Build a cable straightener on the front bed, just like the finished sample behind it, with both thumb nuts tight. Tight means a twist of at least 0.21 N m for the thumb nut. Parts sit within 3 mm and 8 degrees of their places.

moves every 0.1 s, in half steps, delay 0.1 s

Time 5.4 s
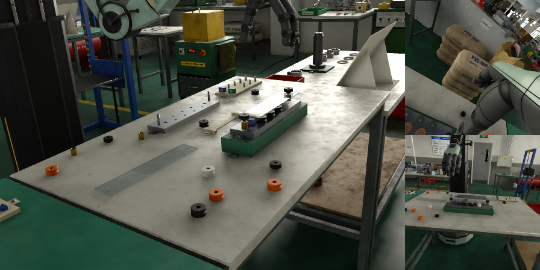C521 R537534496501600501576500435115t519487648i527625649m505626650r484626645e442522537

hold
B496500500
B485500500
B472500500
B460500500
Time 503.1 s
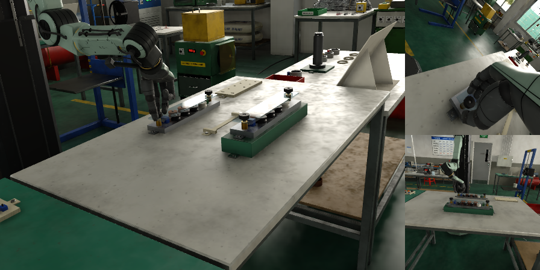C521 R460591539501600500513500599039t520527648i531585650m508585650r487548580e391527559

hold
hold
hold
Rt500501500i500497500m500499500
Rt500504500i500494500m500495500
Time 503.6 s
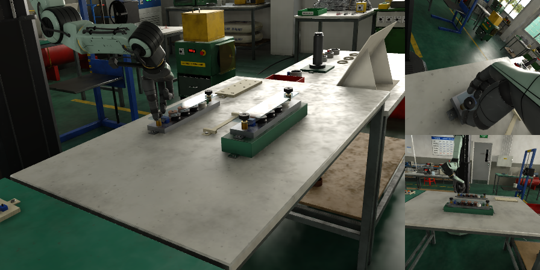C521 R460590539500600500507500600039t520527648i531585650m508585650r487548580e394525558

Ri500494500
R500500500t500504500i500494500m500495500
Rt500504500i500494500m500495500
Ri500494500
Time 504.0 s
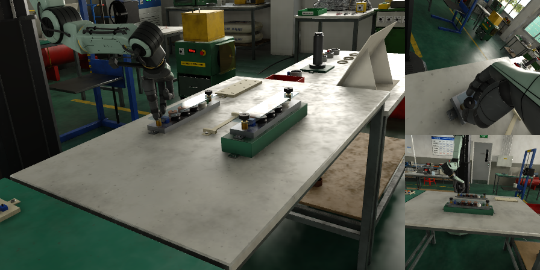C521 R460590540500600500507500600029t520531648i531578650m508580650r487548580e394525558

Rt500504500i500494499m500495500
Rt500504500i500494499m500495500
Rt499504500i500499499m500495500
Rt500501500i499499500m500500499
Rt500507499i499496499m500498499r500500499
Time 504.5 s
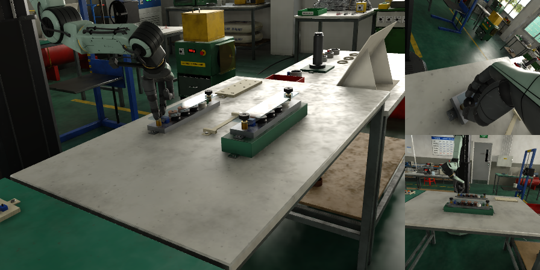C521 R460590540500600500507500600021t520534649i531574650m508574650r487548580e394525558

Rt501512497i499493498m500496498r500500496
Rt501511497
Rt501511497i499492498m500494498r500500496
Rt500511497r500500497
Rm499494498r500500497
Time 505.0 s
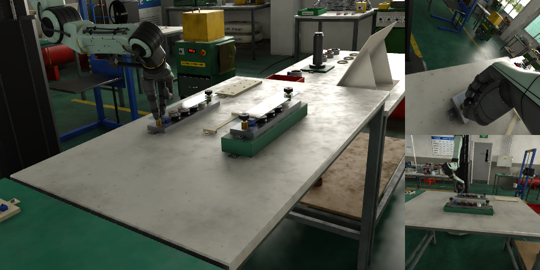C521 R460590539500600500507500600019t520536649i531573650m508574650r487548576e394525558

R500500500500502500500t501512497i498492498r500500497
R500500500500514500500r500501497
R500500500500528500500t501513497m500494498r500501497
R500500500500546500500r500501497
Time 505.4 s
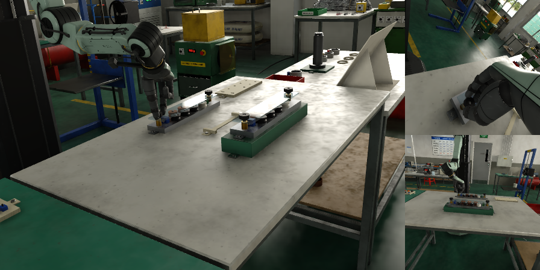C521 R460590540500600500512500599018t520535649i531572650m508574650r487549572e393526559

R500500500500560500500r500501497
R500500500500564500500t502514496i498492497m500493497r500501498
R500502500500564498500t503516496i498491497m500492497r500502499
R500502500500564498500
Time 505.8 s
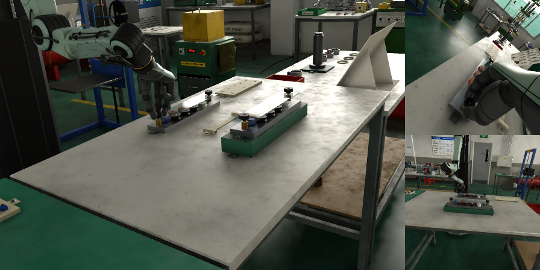C521 R460590540499600501551500586018t519535649i531572650m508574650r487550568e382531564

R500500498500564500500
R500502498500564500500
R500502500498564498500
R500500500498564498500
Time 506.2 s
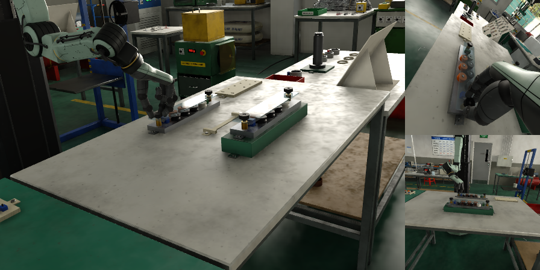C521 R460590540499600501586500550018t519536649i531572650m508574650r487552568e370537573

R500502500500564500500
R500502500500562500500
R500500500498560500500
R500500500498558498500
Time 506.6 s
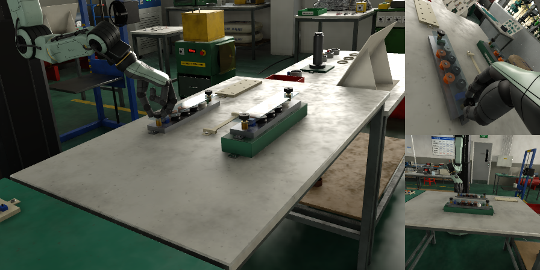C521 R461590539500600501600500503018t519536649i531572650m508573650r487552568e361539583

R498500500500554498500
R500500500500552500500
R500502500500552500500
R500500500500552500500
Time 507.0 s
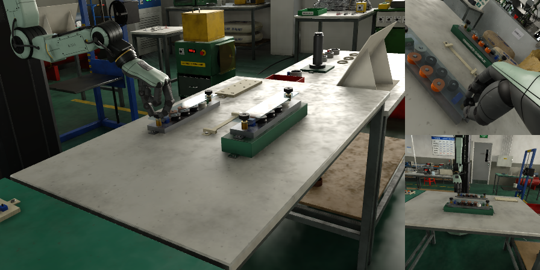C521 R461590539501600501592500461018t519536649i531572650m508573650r487552568e355540587

R500500500500554500500
R500502500500554500500
R498502500500556500500
R498502500500560502500
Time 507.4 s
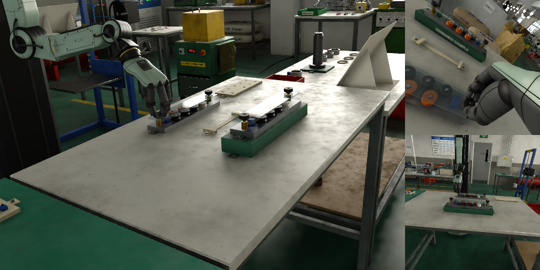C521 R461590539501600501569499427017t518536649i531572650m508573650r487552568e355540588

R500502500500562502500
R500500500500562502500t505515496
R498500500500564500500
R498500500500566500500t506511497i499494498m499495498r500500499
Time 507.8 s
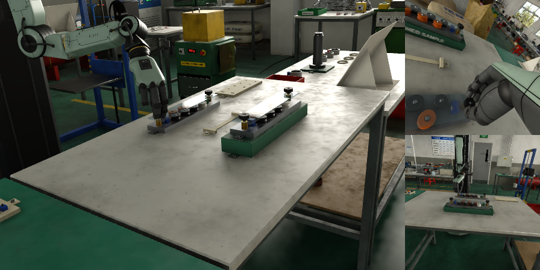C521 R461590539501600500528500404017t517536649i531571650m508574650r487552568e363539587

R498500500502564502500
R500500500502564502500m500494498
R500500500500566502500t507513497i498493498
R500500500500566502500t507514496i498492497m500493497
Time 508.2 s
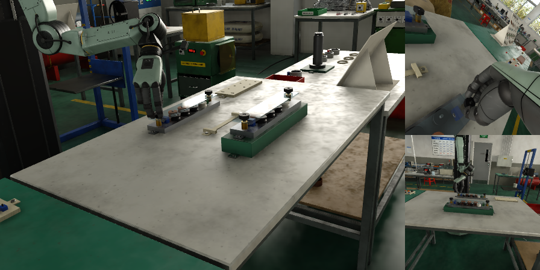C521 R460590538502600500479500402017t517536648i532571650m508573650r487552567e377536585

R498500500502558502500t508515496
R498500500502546502500
R498500500500530502500
R498500500500514500500
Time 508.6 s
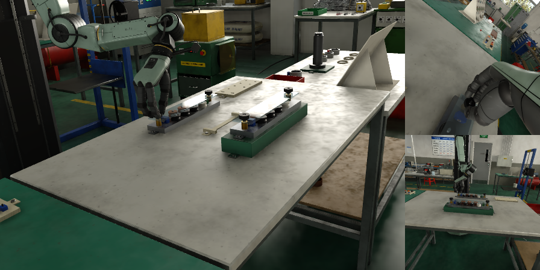C521 R460590538501600499439500421016t517536648i532571650m508573650r487552567e390532582

Rt510515496
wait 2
Rt506509498i498496498m500496498
Rt501501500i500499500m500499500
R498502500t500499500i500501500m500501500
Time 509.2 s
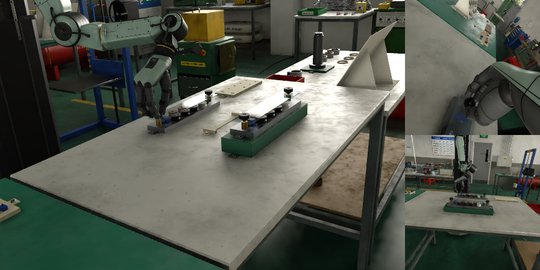C521 R460590538501600499435500424017t517536648i532571650m508574650r487552567e392531582

hold
Rt501499500i500501500m500501500
Ri500501500m500501500
Rt501496500i500505500m500504500
Rt502492500i499512500m500508500r500498505
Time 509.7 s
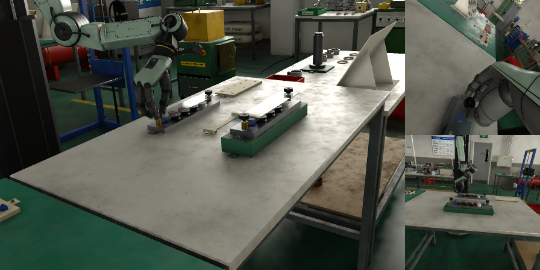C521 R460591538501600499434500425021t516534648i533573650m508575650r487552567e392531582

Rt503490500i499516499m500510500r500496508
Ri498509500m500507500r500498509
Rt501498500i499502500r500499507
Rt500502500r500500505
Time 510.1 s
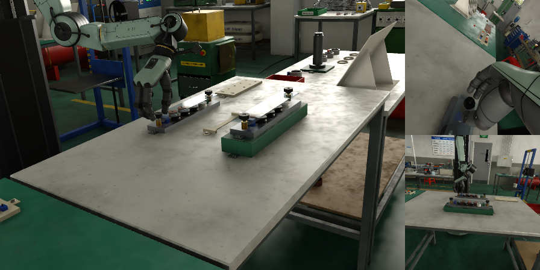C521 R460591538501600499434500424042t519524649i532587649m508585650r487548574e392531582

hold
hold
R502500500500492500500
R502500500500474500500
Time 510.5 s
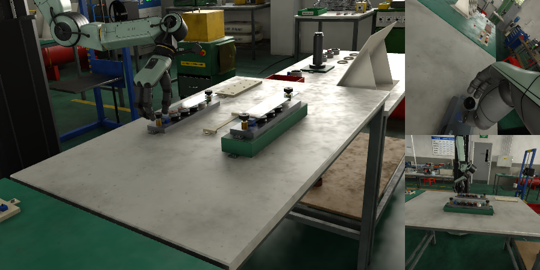C521 R460591538501600499435500424040t519526649i531586650m508585650r487548579e392531582

R500500500500452500500
R498500500500432500500
R498500502500420500500
R498500500500416498500
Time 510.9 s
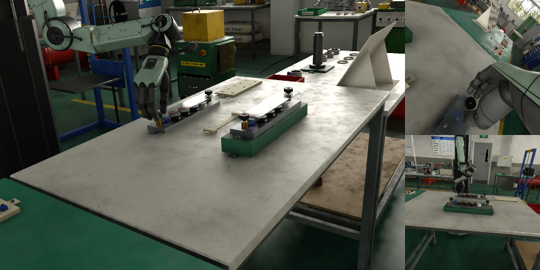C521 R460591538501600500464500407040t519526649i531586650m508585650r487548579e382535584

R498500500498420498500
R500500500498426498500
R500500498500430498500
R498500500500434498500
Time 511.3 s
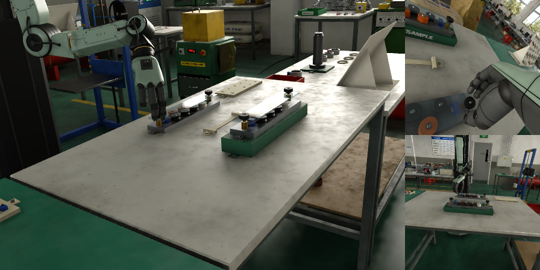C521 R461591539500600500525500403040t519526649i531586650m508585650r487548579e365539586

R498500500500440498500
R500500500500442498500
R500498500500444498500
R500498498500448498500
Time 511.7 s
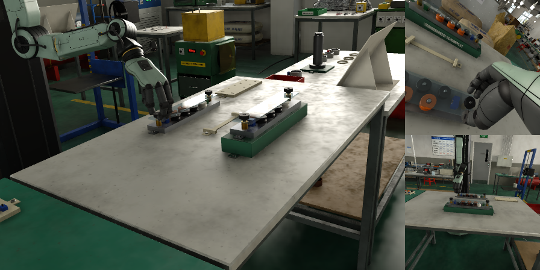C521 R460591539500600500567500426040t519526649i531586650m508585650r487548579e356540588

R500500498502448498500
R500500500502448498500
R500500500500450498500
R500500498500450500500
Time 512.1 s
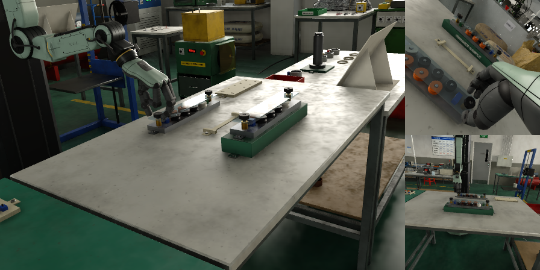C521 R460591539501600500591500459040t519526649i531586650m508585650r487548579e355540588

R500500498500450500500
R502500498500452500500
R500500500502462500500
R500498500502480500500
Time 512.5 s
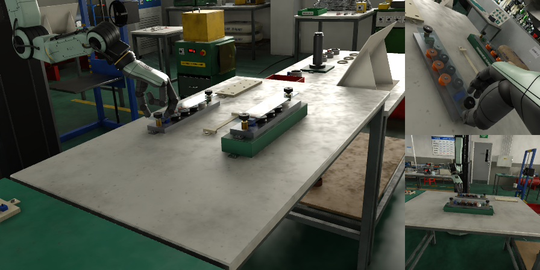C521 R460591539501600500600499496040t519526649i531586650m508585650r487548579e359539584

hold
hold
hold
Rt500504500i500496500m500496500
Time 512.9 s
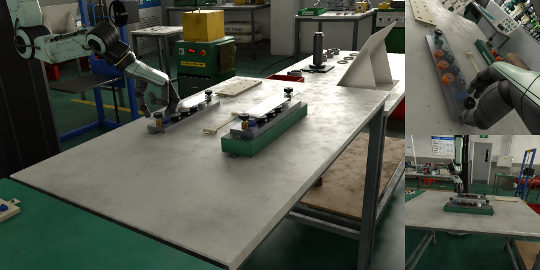C521 R460590539501600501600499505040t519526649i531586650m508585650r487548579e360539583

Rm500495500
Rt500504500i500496500m500495500
Rt500504500i500496500m500495500
Rt500504500i500496500m500495500
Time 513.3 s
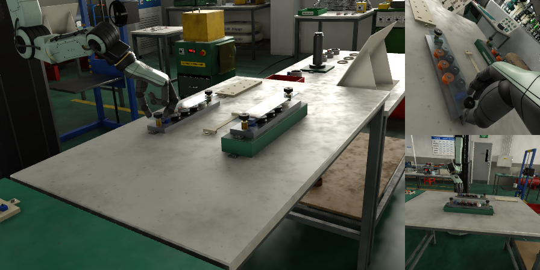C521 R460590539501600501600499505031t519531649i531581650m508580650r487548579e360539583

Rt500504500i500496500m500495500
Rt500504500i500496500m500495500
Rt500504500i500496500m500495500
Rt500499500i500496500m500495500
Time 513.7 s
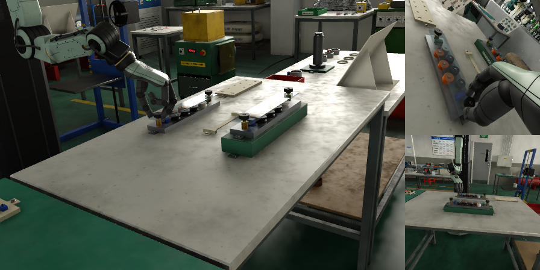C521 R460590539501600501600499505022t520534649i531576650m508574650r487548579e360539583

Ri500498500m500500499
Rt501511497i499496498m500495497r500500499
Rt502526492i498490497m499489495r500500497
Rt504535487i497484494m499484493r500500496
Rt503527491i498488496m499487495
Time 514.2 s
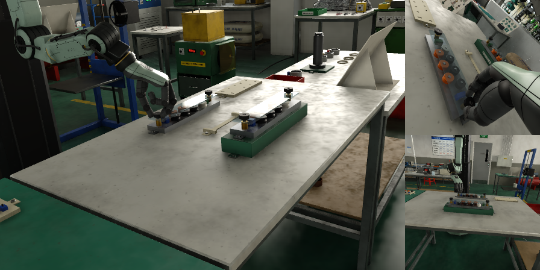C521 R460591539501600501600499505017t519537648i531574650m508572649r487548577e360539583

Ri498487495m499487494r500500497
R500500500500504500500t504531488i497485494m499485493r500500497
R500500500500510500500t505535486i497483494m499483492r500500497
R502500500500516500500r500501497
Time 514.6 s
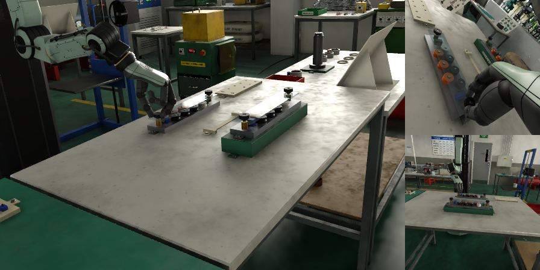C521 R460591539501600501600499503017t518537648i531574649m507572649r487548573e360539583

R502500500500524500500r500501497
R502498498500528500500r500501497
R502498498500528500500r500501497
R500500498498528500500
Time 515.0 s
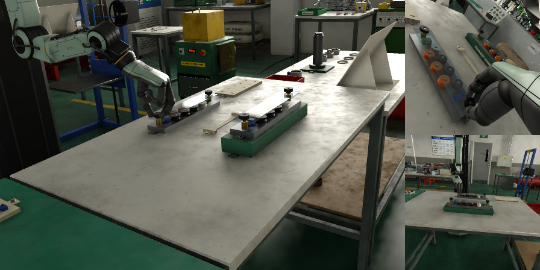C521 R461591539501600501599499485016t515537648i531572649m507572649r487550570e358539585

R500500498498528500500t511536485i497486494r500502498
R500500498500528500500
R500500496500528500500
R500500496500528500500
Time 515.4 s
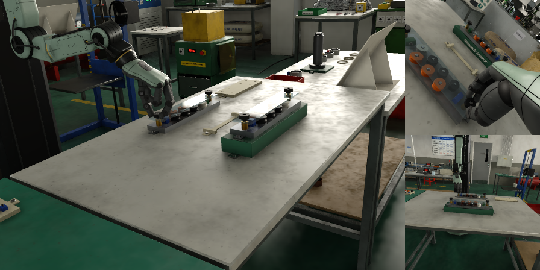C521 R461591539501600501594500465016t514537648i530572649m507573650r487552567e355540587

R500500498500528500500
R500500498500528500500t514535486m500481491
R500500496500530500500
R500500498500526500500
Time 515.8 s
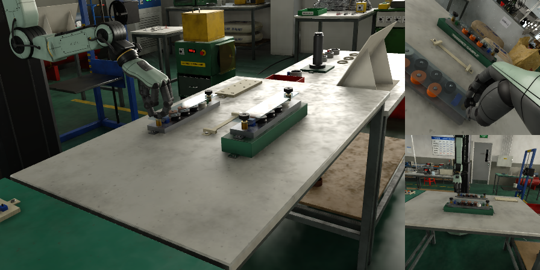C521 R461591539501600501585499447016t514537648i530572649m509573650r487552567e354540588

R500500498500518500500t515536485i498486495
R500500498500512500500
hold
hold
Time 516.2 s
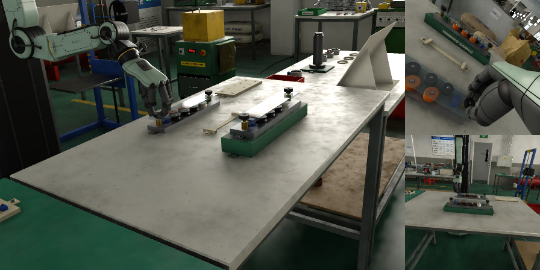C521 R461591539502600501578499438016t514537648i531571649m510573650r487552567e354540588

Rt516536485m497480490
hold
Rt517537485
hold
hold
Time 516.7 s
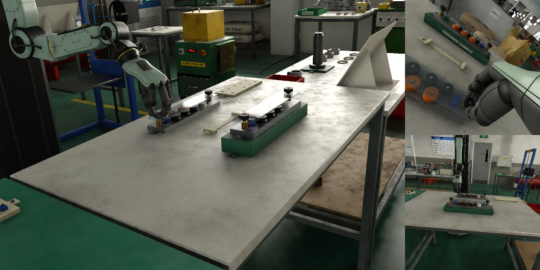C521 R461591539502600501578499438016t515537648i531572649m510573650r487552567e354540588

Rt517537484
hold
hold
Rt518537484
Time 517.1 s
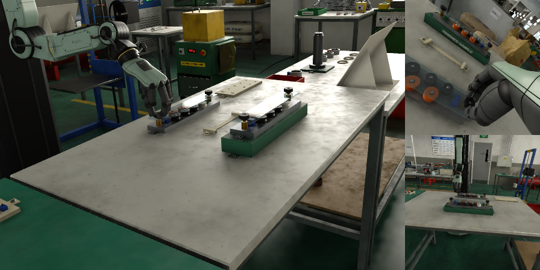C521 R461591539501600501578499438017t516537648i531572649m510573650r487552567e354540588

hold
hold
hold
hold
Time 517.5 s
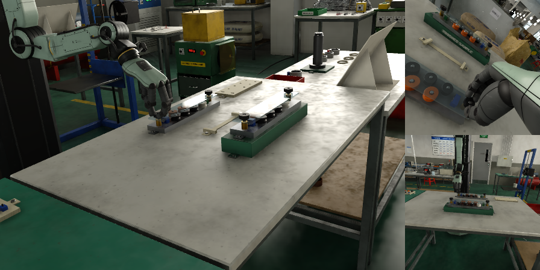C521 R460591539501600501578499438017t518536648i531572649m510573650r487552567e354540588

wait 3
Rt510522493i498492497m498488495
Rt501502500i500499500m500499500
Rt500499500i500501500m500501500
hold
Rt502500500i500501500m500501500
Ri500501500m500501500
Rt502497500i500505500m500504500
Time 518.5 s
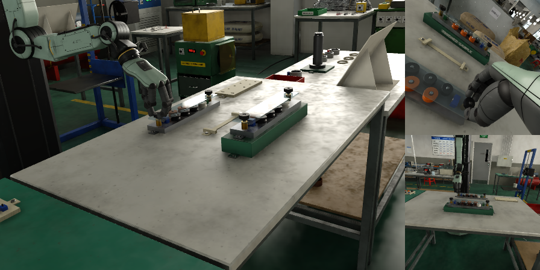C521 R461590539502600501578499437022t516533649i532574649m510575650r487552567e354540588

Rt503494499i500509500m500508499r500498505
Rt503490500i499512501m499511500r500498506
Rt502493500m499509500r500499506
Rt500497500r500499507
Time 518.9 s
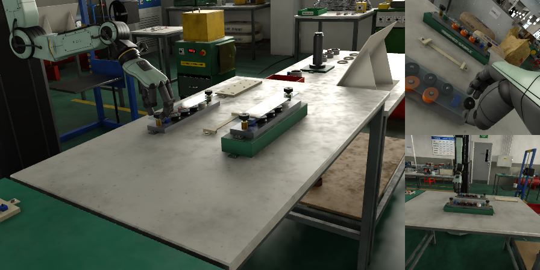C521 R461591539501600501578499437039t519526648i531584650m509584650r487550572e354540588

Rr500499506
Rr500499505
hold
R498496500
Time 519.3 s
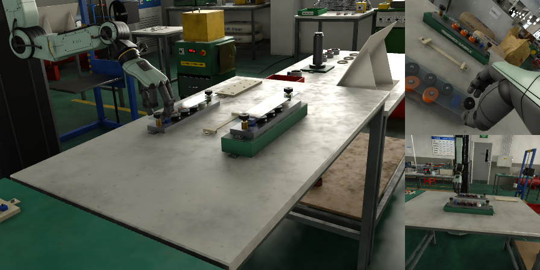C521 R461591539501600501578499437043t519525648i531587650m509587650r487549579e354540588

R498490502m499500500
R500484502
R500478500
R500478500500500502500
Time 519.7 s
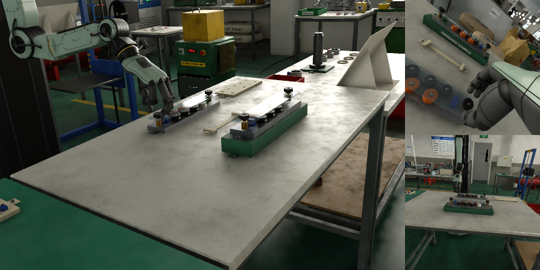C521 R461588539502600501578499437043t519524648i531587650m508587650r487549580e354540588

R500488500
hold
hold
hold
R510498513500496500500
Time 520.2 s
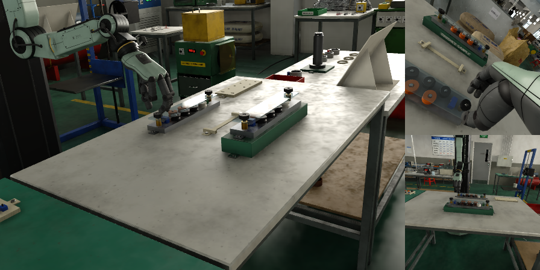C521 R460586539501600501578500437043t519524648i531587650m508587650r487549580e355540588

R519496528500492500500
R531494545500488500500
R541492558500482500500
R548494567500476500500
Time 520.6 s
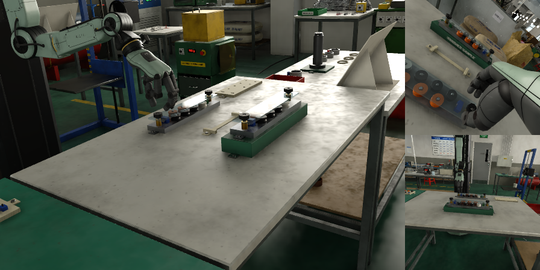C521 R465585545501600500581500442043t519524648i531587650m508587650r487549580e356540588

R550498571500474500500
R550500571502474500500
R548500569502472500500
R550498569502472498500
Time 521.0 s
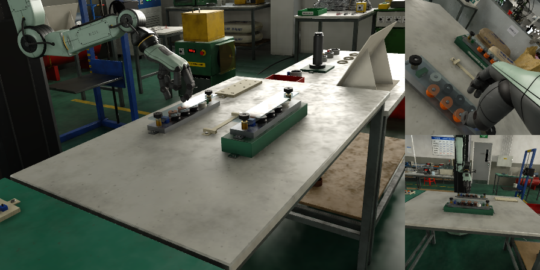C521 R475584560500600500591500458043t519524648i531587650m508587650r487549580e362539587

R550500569502474498500
R548500571502474500500
R548502571502472500500
R548500569502474498500
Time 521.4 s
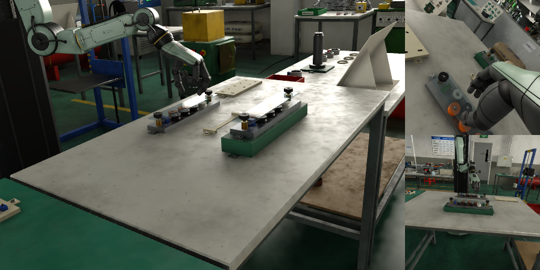C521 R487584576500600500598500478043t519524648i531587650m508587650r487549580e371538587

R548498565502476498500
R541502556500482500500
R531506545500488500500
R519510524502494498500
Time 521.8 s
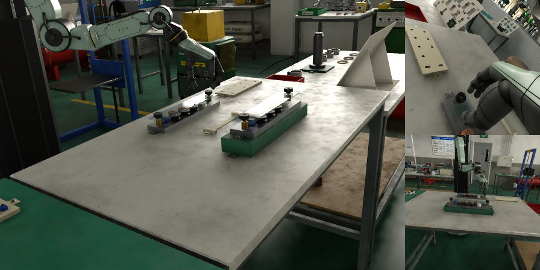C521 R497585591500600500600500496043t519525648i531587650m508587650r487549580e380535589

R507508505
hold
R498502498
hold
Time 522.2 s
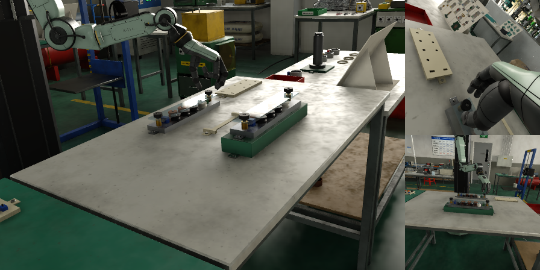C521 R499586594500600501600500498043t519525648i531587650m508587650r487549580e382535590

hold
R500506500
R500514500
R500518502
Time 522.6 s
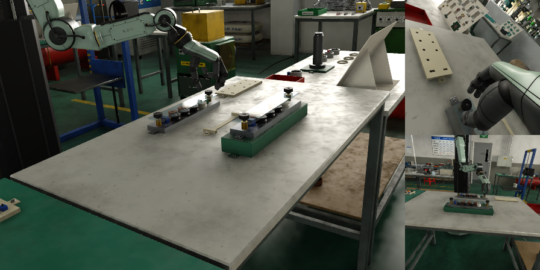C521 R499587594501600501600499498043t519525648i531587650m508587650r487549580e382535589

R500516502
R500510502
hold
hold
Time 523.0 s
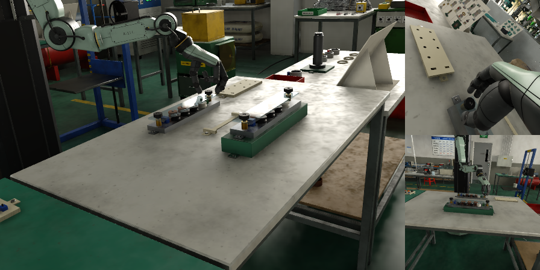C521 R499590594501600501600499498043t519525648i531587650m508587650r487549580e382535590

hold
Rt500503501i500495500m500497500
Rt500504501i500494500m500495500
Rt500505500i500494500
Rt500506500i500493500m500495500
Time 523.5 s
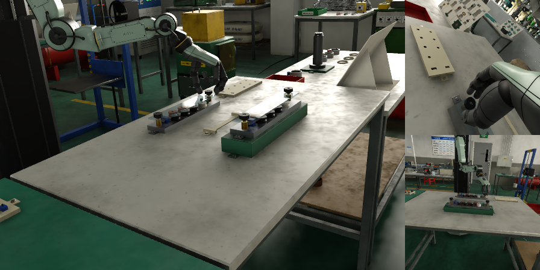C521 R499591594501600501600499498036t519527649i531582650m508584650r487549580e382535590

Rt500506500i500494500m500495500
Ri500493500m500495500
Rt500505500i500493500m500495500
Rt500505500i500493500m500495500
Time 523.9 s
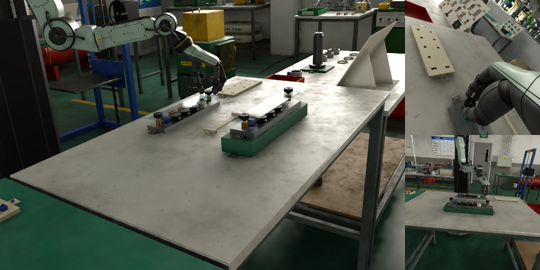C521 R499591594501600501600499498023t519534649i531574651m508578650r487549580e382535590

Rt500503499i500498499m500495500
Rt500501499m500498500
Rt501516496i498490497m500494498r500500499
Rt503528491i497483495m500489495r500500496
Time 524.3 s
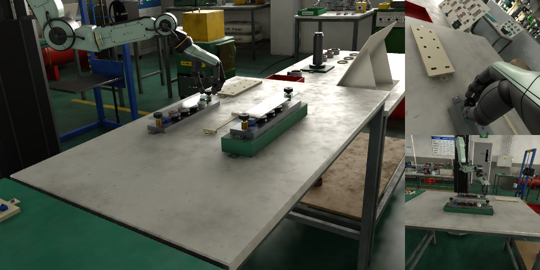C521 R499591594501600501600499498020t519535649i531573650m508575650r487549580e382535590

Rt503529490m500488494
Ri497484494r500500496
Rr500500497
R500498500500502500500m499488495r500500497
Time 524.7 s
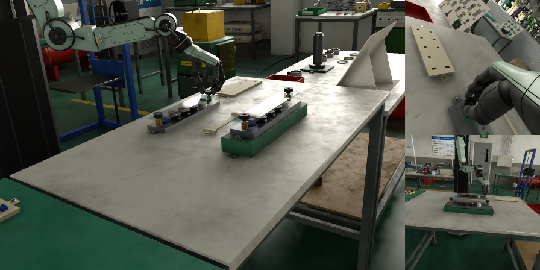C521 R499591594501600501600499498016t519537649i531571651m508574650r487549575e382535590

R502498500500508500500r500500497
R502498500500514500500r500501497
R502498498500520500500t504529489i497484494r500501497
R502498498500522500500t505528490r500501497
